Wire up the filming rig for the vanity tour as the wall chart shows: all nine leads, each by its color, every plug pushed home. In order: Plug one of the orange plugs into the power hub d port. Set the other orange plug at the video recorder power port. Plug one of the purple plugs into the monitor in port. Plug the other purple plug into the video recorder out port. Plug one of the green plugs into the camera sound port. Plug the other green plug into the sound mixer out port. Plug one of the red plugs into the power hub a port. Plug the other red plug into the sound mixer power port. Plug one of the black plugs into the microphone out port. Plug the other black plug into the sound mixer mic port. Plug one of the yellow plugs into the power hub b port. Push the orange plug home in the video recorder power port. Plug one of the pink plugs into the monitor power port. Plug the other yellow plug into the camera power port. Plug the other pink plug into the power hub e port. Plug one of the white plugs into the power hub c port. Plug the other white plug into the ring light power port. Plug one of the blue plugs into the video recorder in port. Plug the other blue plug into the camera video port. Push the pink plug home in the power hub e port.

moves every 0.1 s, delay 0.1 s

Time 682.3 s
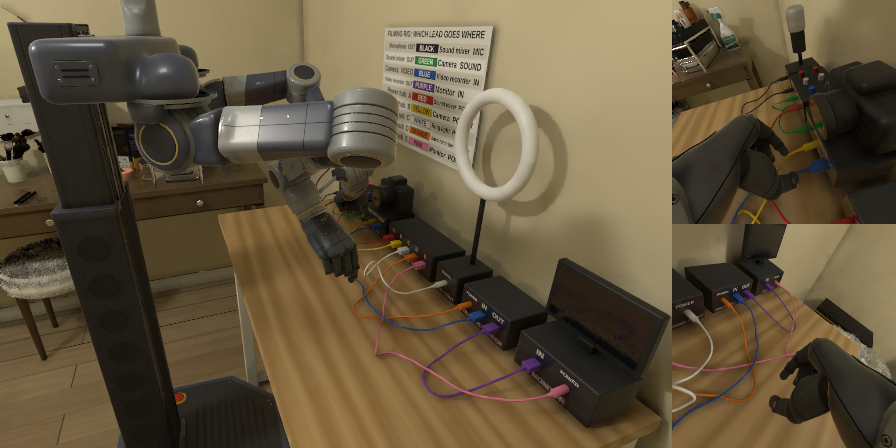C525 R503614438516598513561501421014t515527625i515567625m507544574r490540566l479539559e508530394 L520621528535592518546500411014t515474625i515433625m506457574r490460566l478460559e476533544

L495497503t499512500i500488500
L492494505500501500500t500512500i500488500
L489493506499502500500
L486490509499502501500
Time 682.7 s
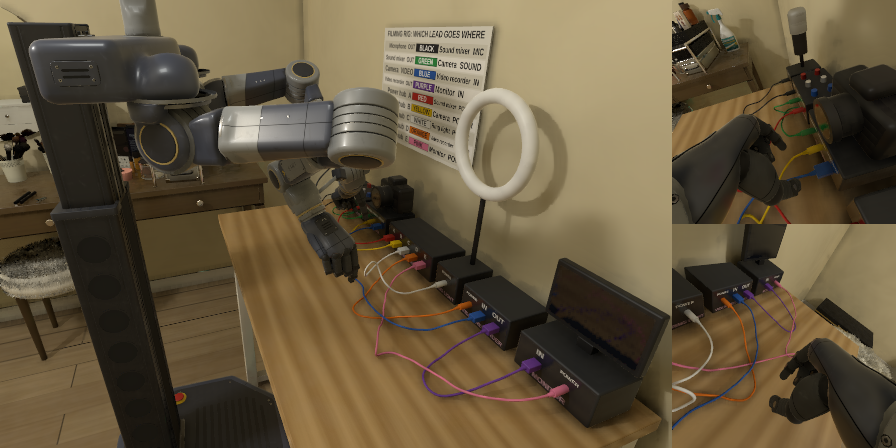C525 R503614438516598513561501421014t515527625i515567625m507544574r490540566l479539559e508530394 L517619530535592517545499410031t515485625i515421626m506457574r490460566l478460559e475531547

L484488513499502501500e490490519
L483487518499503501500
L483487523499503501500
L483488528500502501500
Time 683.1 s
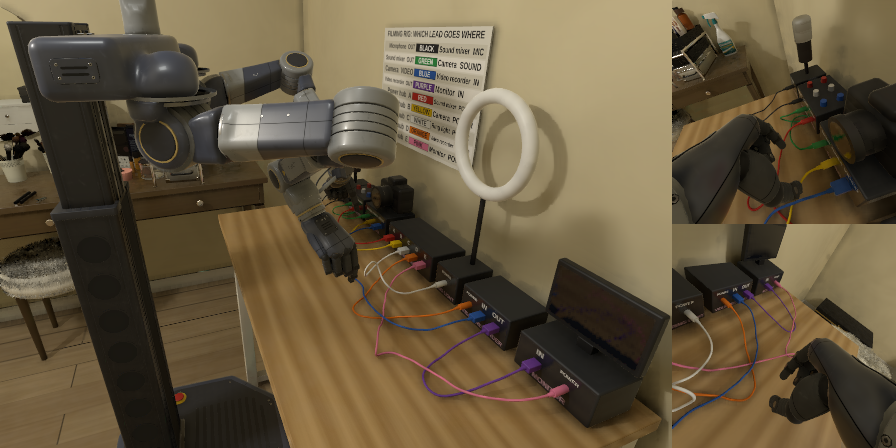C525 R503614438516598513561501421014t515527625i515567625m507544574r490540566l479539559e508530394 L510613537534593514541499409032t515486625i515421625m506457574r490460566l478460559e469525557

L484489531500502501500
L486491531
L487493531499501501500
L489495529
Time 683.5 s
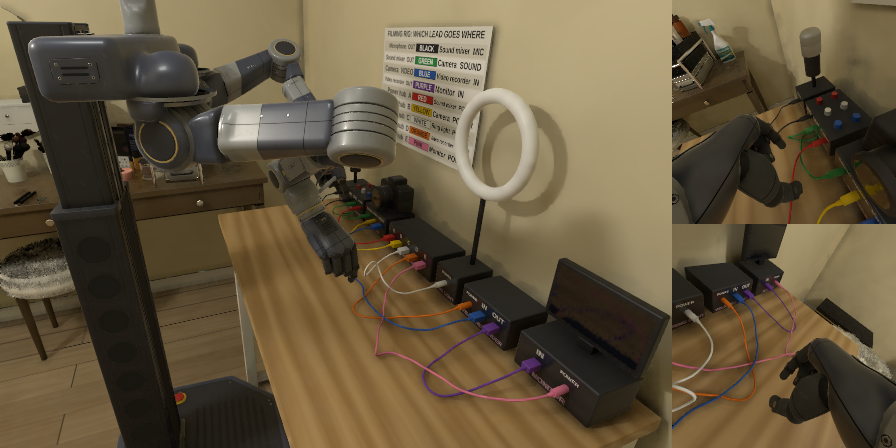C525 R503614438516598513561501421014t515527625i515567625m507544574r490540566l479539559e508530394 L504609551534593513539498408032t515486625i515421625m506457574r490460566l478460559e459518567

L490497525500501501500
L492498520
L494499515500500501500
L496499510
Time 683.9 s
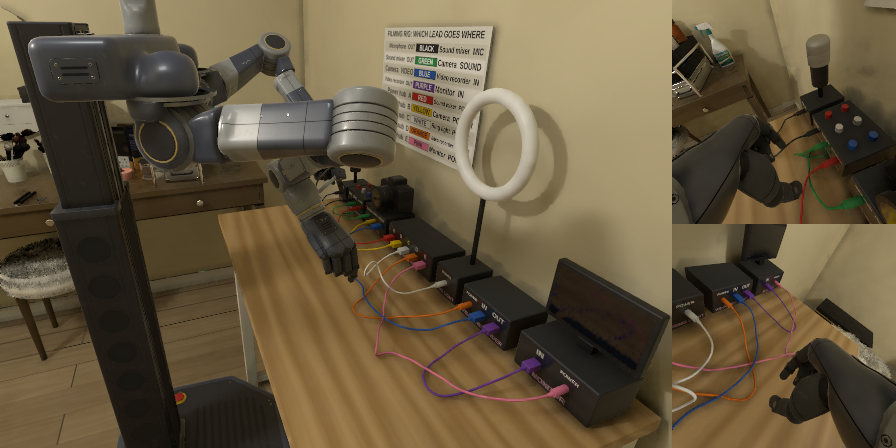C525 R503614438516598513561501421014t515527625i515567625m507544574r490540566l479539559e508530394 L501609560532594512538499407032t515486625i515421625m506457574r490460566l478460559e453515572

L497499506500500500500
L498499503
hold
hold
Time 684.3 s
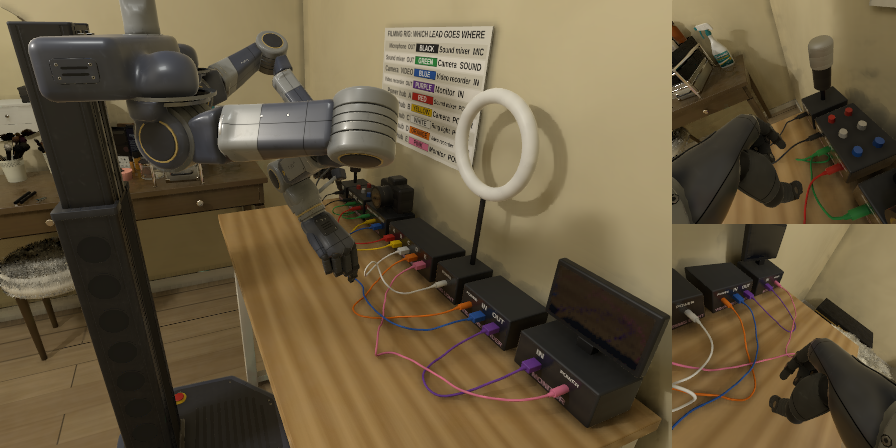C525 R503614438516598513561501421014t515527625i515567625m507544574r490540566l479539559e508530394 L500609562532594512538499407032t515486625i515421625m506457574r490460566l478460559e452514573

hold
hold
hold
L500499499
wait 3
R501500502
R504500504500501499500
